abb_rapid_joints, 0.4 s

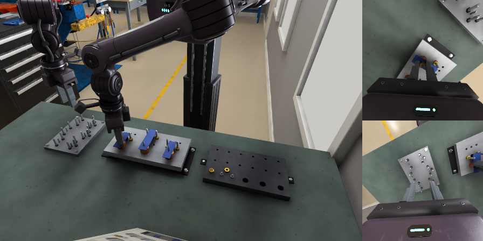R joints 110 50 -125 108 -68 6 -31, 453 -253 160, 0 0 -100, 7 100 0, 38. L joints 88 1 -113 79 -67 2 122, 451 -44 76, 0 0 -100, -73 -69 0, 17. Torso joints 841. Base. Camera 824 395 571, -69 -38 -61, -49 87 0
T_ROB_R: MoveAbsJ [110.0,50.4,-125.0,108.3,-67.7,5.9,-30.7], vmax, fine, tool0;
T_ROB_R: g_MoveTo 37.9;
T_ROB_L: MoveAbsJ [87.8,0.7,-113.0,78.9,-66.8,2.1,122.3], vmax, fine, tool0;
T_ROB_L: g_MoveTo 16.9;
Set_torso [841.2];
Set_base [0.0,0.0,0.0];

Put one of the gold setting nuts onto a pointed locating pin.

T_ROB_L: MoveAbsJ [87.8,0.6,-113.1,78.7,-66.8,2.2,122.2], vmax, fine, tool0;
T_ROB_L: g_MoveTo 31.2;
Set_base [-0.1,0.1,0.0];
